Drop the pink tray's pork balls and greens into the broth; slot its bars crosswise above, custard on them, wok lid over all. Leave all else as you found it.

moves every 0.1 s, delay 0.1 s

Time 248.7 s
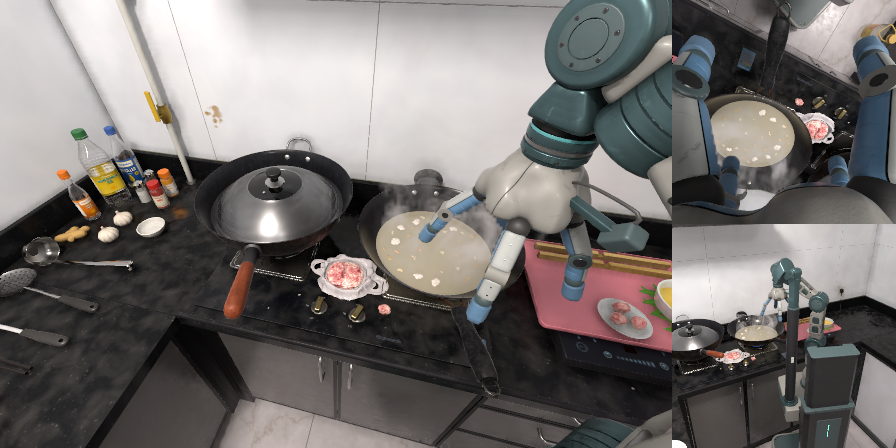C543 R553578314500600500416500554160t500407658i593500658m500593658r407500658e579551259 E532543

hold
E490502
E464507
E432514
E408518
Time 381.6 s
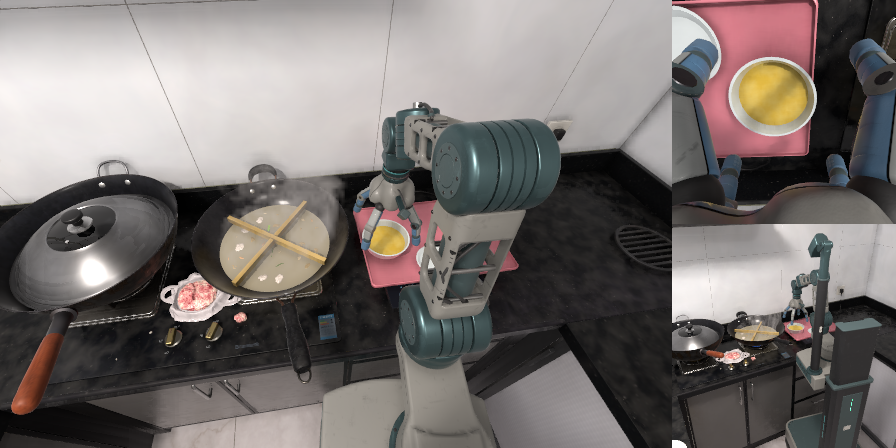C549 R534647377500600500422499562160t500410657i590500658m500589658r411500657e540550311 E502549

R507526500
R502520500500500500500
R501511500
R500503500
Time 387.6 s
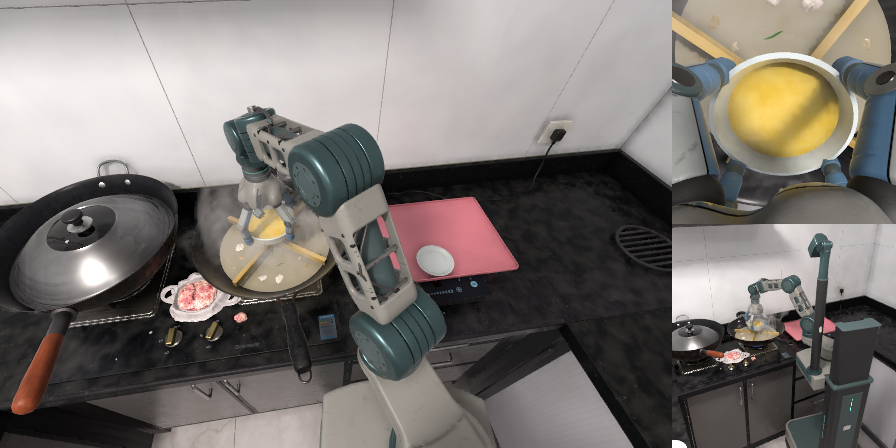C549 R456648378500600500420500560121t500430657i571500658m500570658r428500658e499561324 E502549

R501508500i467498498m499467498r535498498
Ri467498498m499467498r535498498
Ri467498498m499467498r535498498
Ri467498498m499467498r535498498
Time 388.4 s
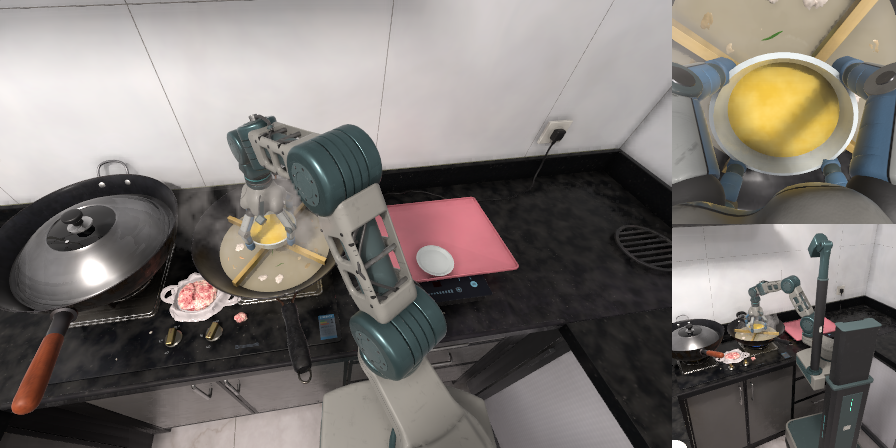C549 R456652378500600500420500560121t500430657i571500658m500570658r428500658e499562325 E502549

R500507500t500517500i475499500m499475500r526499500
R500504500t500506501i492500501m500492501r509500501
Rt500499500i501500500m500501500r499500500
Rt500497500i503500500m500503500r497500500
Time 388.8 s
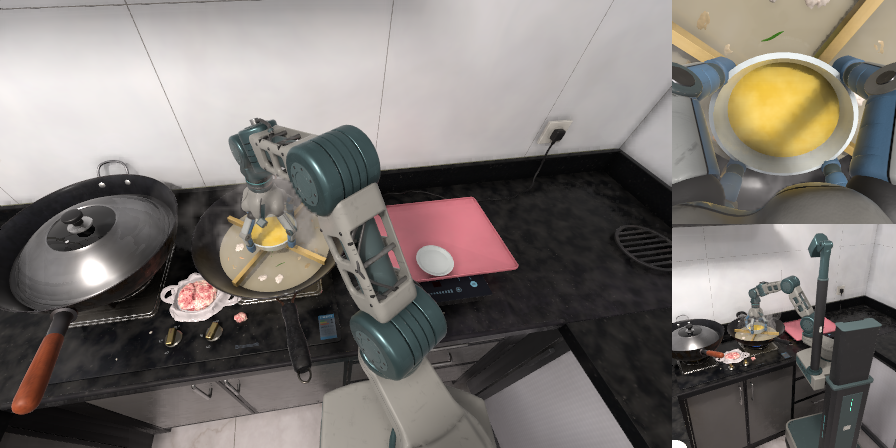C549 R456654379500600500420500560123t500429657i572500658m500571658r427500658e498562326 E502549

Rt500496500i504500500m500504500r496500500
Rt500485500i515500500m500514500r486500500
Rm500514500r485500500
Rt500493500i507500500m500509500r493500500
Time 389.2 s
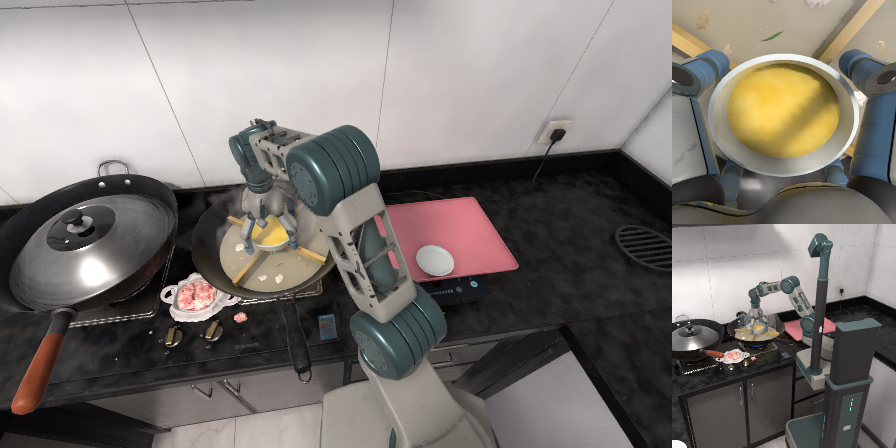C549 R457654378500600500420500560145t500417657i583500658m500581658r417500658e498562326 E502549

Rm500502500
Ri498500500m500499500r503500500
hold
hold
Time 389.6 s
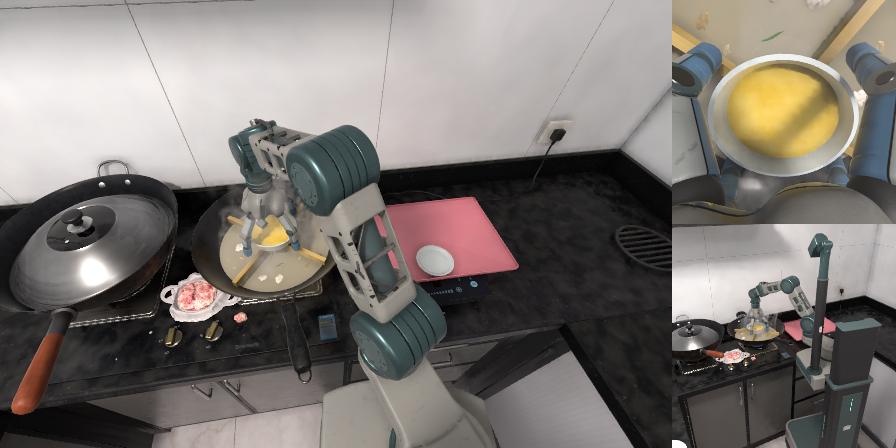C549 R457654378500600500420500560153t500414657i586500658m500586658r414500658e498562326 E502549

hold
R500494500
R501486500
R501478500
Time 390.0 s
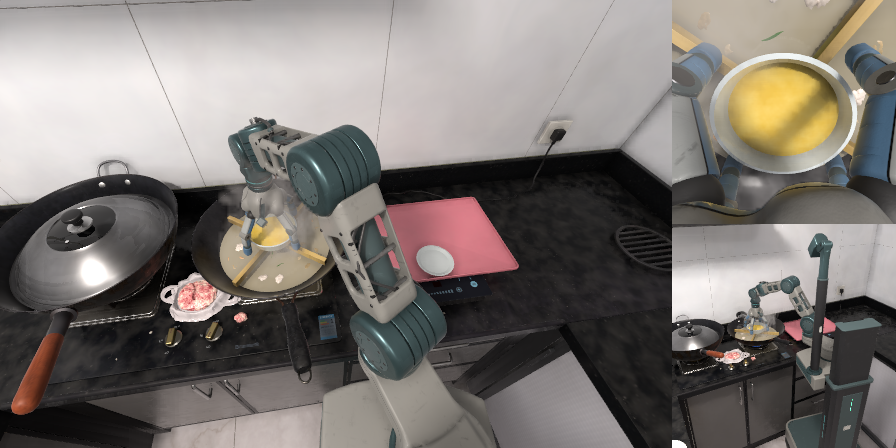C549 R457653378500600500420500560152t500414657i585500658m500586658r415500658e499562325 E502549

R501472500t500505500i496500500m500496500r505500500
R504467500
R507463500t500510500i491500500m500491500r509500500
R510459501t500512500i489500500m500489500r511500500
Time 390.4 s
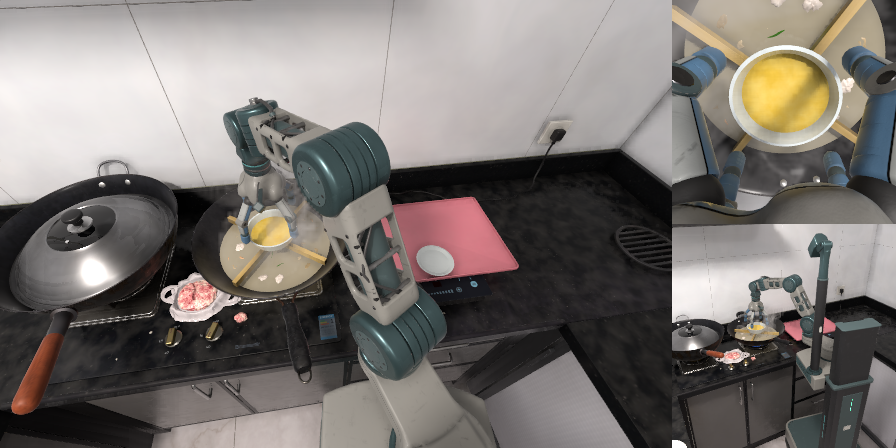C549 R458640378500600500420500560144t500419657i582500658m500582658r419500658e501560323 E502549

R511456501t500512500i489500500m500489500r511500500
R511455501t500512500i490500500m500489500r511500500
R510457501t500512500i489500500m500489500r511500500
R508465500t500512500i489500500m500489500r511500500
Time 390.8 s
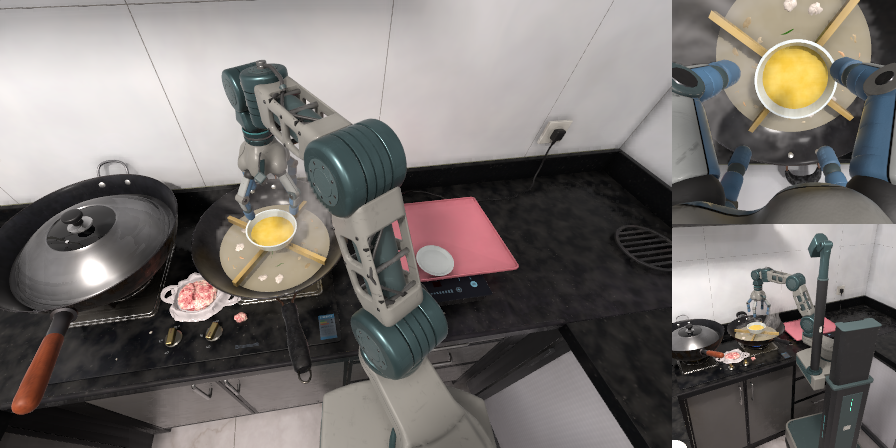C549 R462621379499600500420499560114t500435658i569500658m500568658r433500658e505557320 E502549

R506476500t500512500i489500500m500489500r511500500
R503488500t500506500i489500500m500489500r511500500
R501496500t500505500i489500500m500489500r510500500
Rt500504500i495500500m500495500r505500500
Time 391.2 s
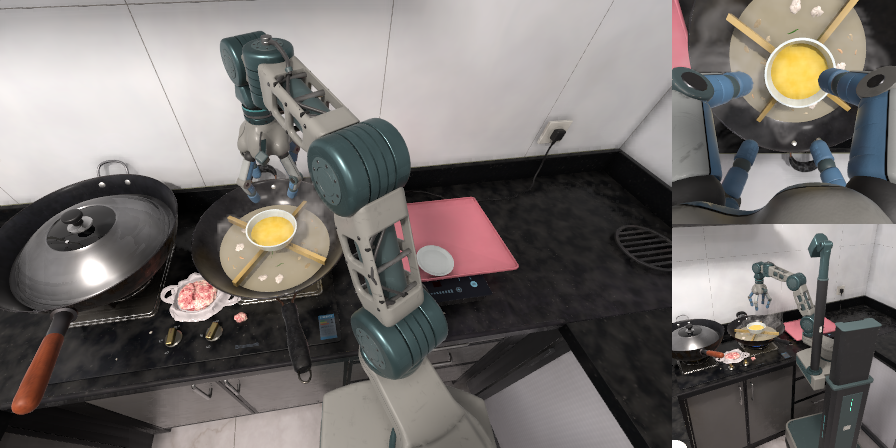C549 R464612379500600500420500560089t500447658i555500658m500555658r446500658e506557320 E502549

Rt500501500
Rt500506499i491500498m500491498r509500498
Rt500501500i498500500m500498500r502500500 B499500496
Ri499500500 B497500489
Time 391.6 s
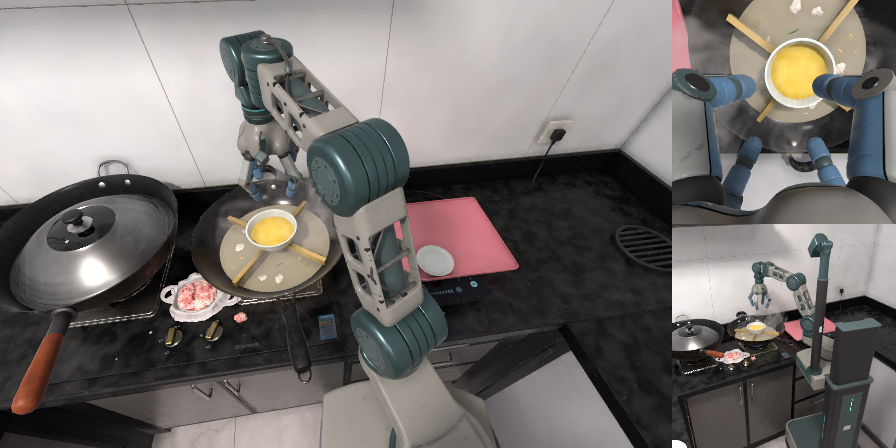C549 R464612379500600500420500560077t500452657i548500657m500548657r453500657e506557320 E502549

Rm500502500 B495500480
Ri501500500m500501500 B493500472
R501500500r499500500 B491500465
R501500500 B490500458
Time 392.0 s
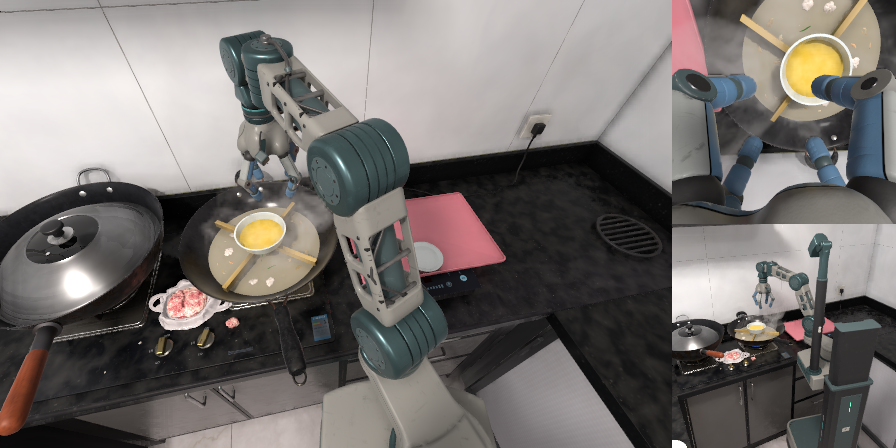C549 R464612379500600500420500560079t500451658i549500658m500549658r451500658e505557320 E502549

B488501451
R501500501 B486501445
B485501440
B483501436
